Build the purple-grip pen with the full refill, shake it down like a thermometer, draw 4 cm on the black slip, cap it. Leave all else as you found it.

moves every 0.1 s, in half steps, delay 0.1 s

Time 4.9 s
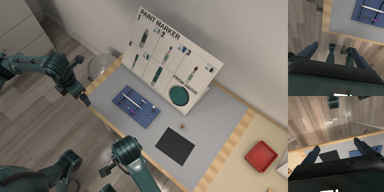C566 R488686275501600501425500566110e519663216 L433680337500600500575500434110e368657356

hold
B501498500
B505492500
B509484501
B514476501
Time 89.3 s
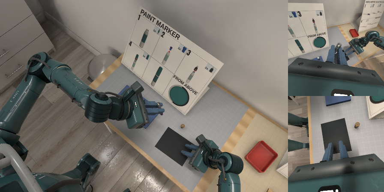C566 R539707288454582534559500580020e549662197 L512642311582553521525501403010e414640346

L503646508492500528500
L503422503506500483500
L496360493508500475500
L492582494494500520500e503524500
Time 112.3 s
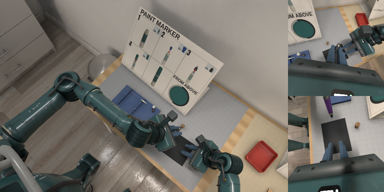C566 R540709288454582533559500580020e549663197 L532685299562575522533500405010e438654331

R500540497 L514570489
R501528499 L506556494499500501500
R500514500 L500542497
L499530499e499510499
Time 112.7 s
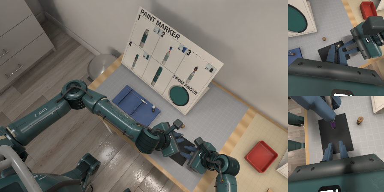C566 R540715288454582534560501580020e548665197 L534697297560577521533500406010e440660328

L500518500
L500506500
hold
hold
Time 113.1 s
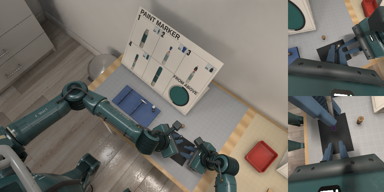C566 R540716288454582534560500580020e548665197 L534700297560577521533500406010e440661328

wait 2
R500502500
R500504500
R500506500
hold
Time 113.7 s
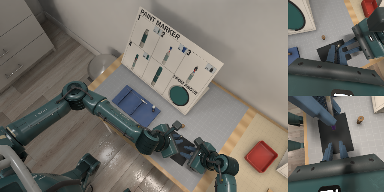C566 R540716288454582534560500580020e548665197 L534699297560577521533500406010e440661328

R500504500
R500506500
R500506500
R500504500
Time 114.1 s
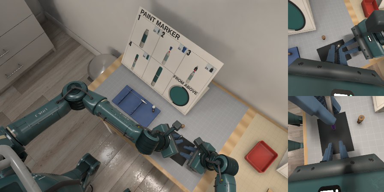C566 R540717288454582534560501580020e548666197 L534699297560577521533500406010e440661328

R500504500
hold
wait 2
L500504500
R500504500 L500506500
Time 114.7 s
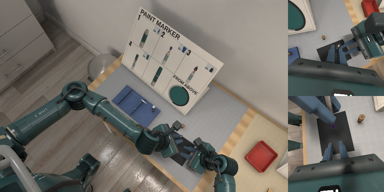C566 R540718288454582534560500580020e548666197 L534700297560577521533500406010e440661328

hold
L500504500
hold
hold
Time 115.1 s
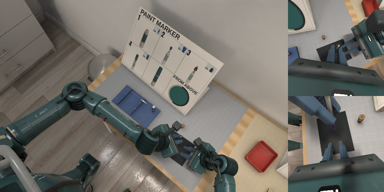C566 R540718288454582534560500580020e548666197 L534700297560577521533500406010e440661328

L501502501
L501504501
hold
L499504499
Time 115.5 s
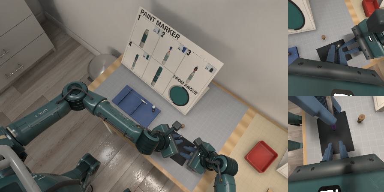C566 R540718288454582534560500580020e548666197 L534701297560577521533500406010e440661328

L493504504
R500506500 L489504508
L486504511
L486502511
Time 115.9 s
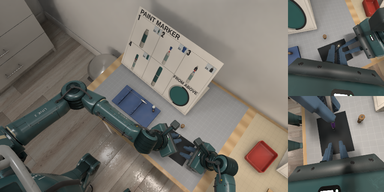C566 R540718288454582534560500580020e548666197 L532701298560577521533500406010e438662330

R500504500 L484504513
L484504513
L486502511
L486502511
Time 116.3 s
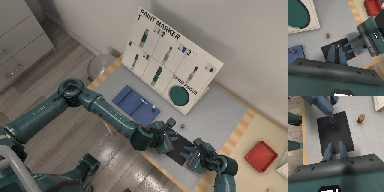C566 R540718288454582534560500580020e548666197 L529701301560577521533500406010e435662333

L486504511
L484502513
L484502513
R500506500 L486502511
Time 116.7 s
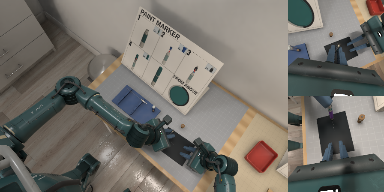C566 R540718288454582534560500580020e548666197 L526701303560577521533500406010e432662335

hold
R500504500
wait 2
R500502500 L500498500
R500496500 L501494501
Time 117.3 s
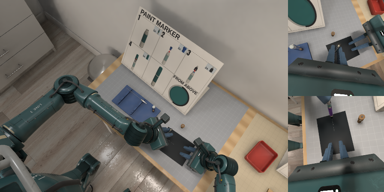C566 R540718288454582534560500580020e548666197 L525701304560577521533500406010e431662336

R500482500 L501482501
R500472500 L501472501
R500478500 L500478500
hold
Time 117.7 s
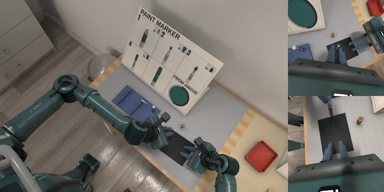C566 R540714288454582534560500580020e548664196 L525697304560577521533500406010e431660336

hold
R500500500
R500496500 L497492500
R500480500 L492450506503502492500
R501464501 L483402514506504483500
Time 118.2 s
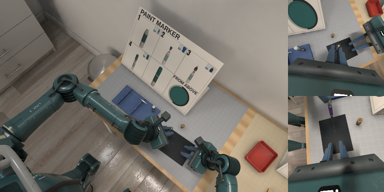C566 R540713288454582534560501580020e549664196 L525695304560577521533500406010e430659337

R500470500 L476374518506504480500e466446528
L475364517507504479500
L475362517507504479500
L473364516508506477500
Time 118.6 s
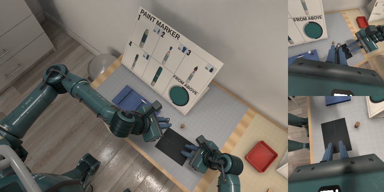C566 R540708288454582534560500580020e549663196 L520669308572566522530500405010e423648342

L475364514508506477500e465446516
L477368514507504479500
L482384513506504480500
L483410511506504483500
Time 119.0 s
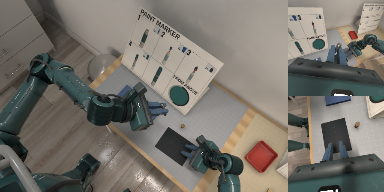C566 R540708288454582534560500580020e549662196 L515641311582553523526500404010e417638345

L490446507
L497480503
hold
hold
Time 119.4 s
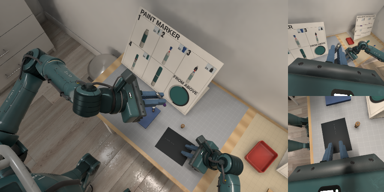C566 R540708288454582534560501580020e549662196 L513631312585548522525501403010e415636345

L503650497490500530500e504550504
L503748494484500552500
L503578500496500516500
L499346504510500470500e492442497
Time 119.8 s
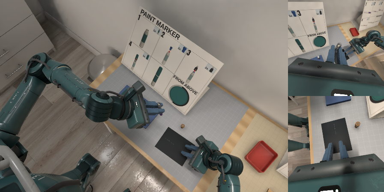C566 R540709288454582534560501580020e549663196 L514662312573566519525500403010e417646345

L492444503503500492500
Re500500500 L493656504490500533500e499556504
L501560504496500510500
L499348496508500469500e493442499
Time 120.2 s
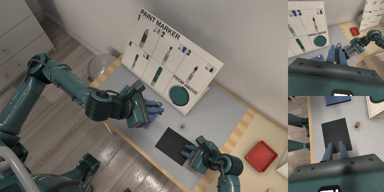C566 R540708288454582534560501580020e549663196 L513662313573566519525500403010e415645346

L492446492503500492500
L494650497492500531500
L501562504496500510500e499522501
L501356501510500470500
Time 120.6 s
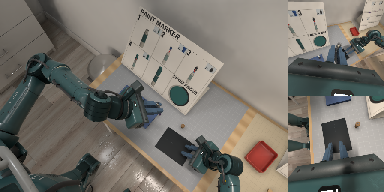C566 R540709288454582534560501580020e549663196 L512661312573566519525500403010e415646346

L496454499504500493500
L499662501490500533500e506560503
L503564503496500510500
L497352497508500469500e493444499
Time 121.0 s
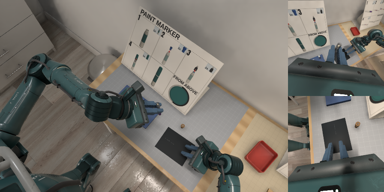C566 R540708288454582534560501580020e549662196 L513663313573566519525500403010e415646346

L492448494503500492500
L494658503490500533500e503556503
R503504503 L500562506497500511500
L496344499510500470500e489440500
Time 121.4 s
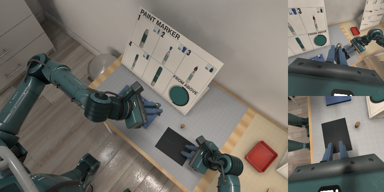C566 R540709288454582534560501580020e549663196 L512664313573566519525500403010e414647346

L490438493503500492500
L492648500490500533500
L500550508496500510500e496516504
L499348504510500470500
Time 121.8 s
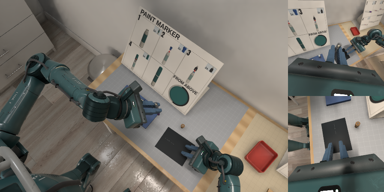C566 R540708288454582534560501580020e549663196 L511662313573566519525500403010e414646346

L497448494503500492500
L503668494490500533500e511562500
L510568499496500510500
L503346494510500470500e499440496
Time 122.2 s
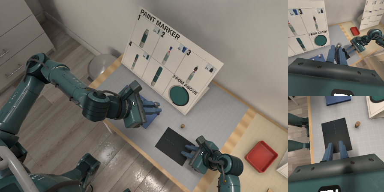C566 R540709288454582534560501580020e549663196 L512663313573565519525500403010e414646346

L496446487503500494500
L501662490490500533500e513556499
L508562500496500510500
L503350503510500470500e494442497
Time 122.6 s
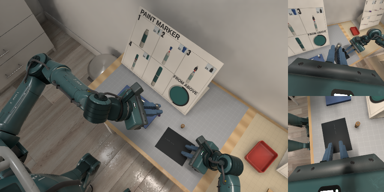C566 R540708288454582534560501580020e549662196 L512663312573565519525500403010e416646346

L494442503504500493500
L496648507490500533500e499552504
L501556510494500511500
L497350506507500470500
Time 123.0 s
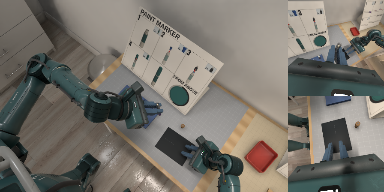C566 R540709288454582534560501580020e549663196 L512662313573566519525500403010e415646346

L493446496503500492500e497478500
L497658497490500533500
L506560497497500508500e503518500
L504354490510500470500
